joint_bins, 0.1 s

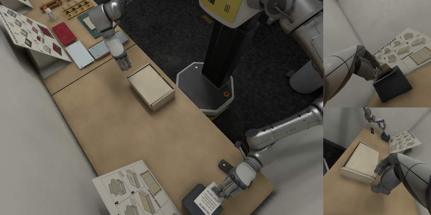R joints 42 44 -32 112 80 -78 -19, 594 -135 947, -4 2 -100, 22 97 2, 40, tips 14 23 134, 25 79 135, 7 79 135, -11 80 131. L joints 6 74 -35 97 106 37 -33, 646 583 906, 85 3 -53, -53 -2 -85, 0, tips 18 -47 133, 24 -58 135, 6 -57 135, -11 -51 129. Torso joints 740. Base. Camera 774 445 1654, -21 -34 -91, -78 62 -5

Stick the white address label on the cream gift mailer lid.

128 128 128 128 128 128 128 99 128 128 128 128 128 128 128 128 128 128 128 128 126 135 131 135 137 128 124 0 127 129 129 128 128 128 128 128 128 128 128 128 128 128 128 128
